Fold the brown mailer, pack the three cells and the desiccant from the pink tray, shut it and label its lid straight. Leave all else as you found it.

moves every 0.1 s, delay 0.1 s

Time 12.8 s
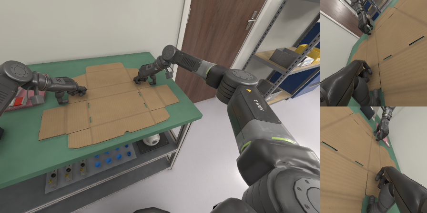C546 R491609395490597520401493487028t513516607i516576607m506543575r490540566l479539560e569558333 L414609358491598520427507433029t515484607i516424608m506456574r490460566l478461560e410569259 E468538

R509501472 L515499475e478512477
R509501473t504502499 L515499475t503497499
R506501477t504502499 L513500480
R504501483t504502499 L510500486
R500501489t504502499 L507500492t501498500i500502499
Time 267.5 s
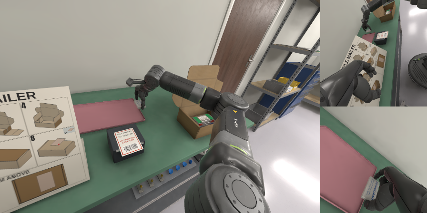C533 R488595399499600501451499587044t515506625i515586626m506545563r490542556l478542551e572555345 L417548256496598483471483406042t515481624i524425625m507425625r490460566l479461559e398534176 E442528

R539485447e541513473
R540486447499501499500e538516471
R543486453e538516466
R550488461499501500500e537520461
R558489476
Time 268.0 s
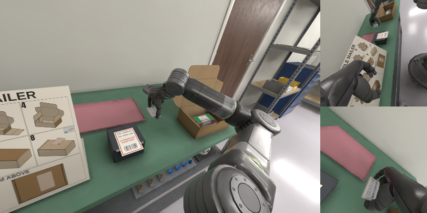C533 R509588373499600501453499588044t515506625i515586626m506545563r490542556l478542551e592561330 L417548256496598483471483406042t515481624i524425625m507425625r490460566l479461559e398534176 E442528

R563492491
R564495505
R563498515499500499500e519516465
R561500521e512514474
R559502526e509511480
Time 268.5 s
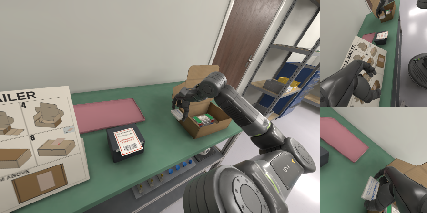C533 R539585373499600500453499588044t515506625i515586626m506545563r490542556l478542551e607570310 L417548256495598483471483406042t515481624i524425625m507425625r490460566l479461559e398534176 E442528

R558503528e507506485
R558503530e504503491
R556503530e501501498
R552503528e499501502
R544503523
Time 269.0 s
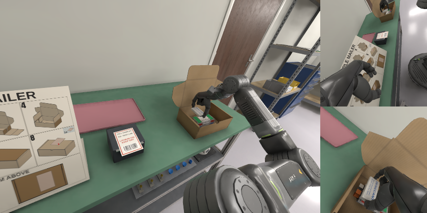C533 R567587387499600500453500588044t515506625i515586626m506545563r490542556l478542551e609573304 L417548256495598483471483406042t515481624i524425625m507425625r490460566l479461559e398534176 E442528

R534502518
R521500511
R509499505
hold
hold
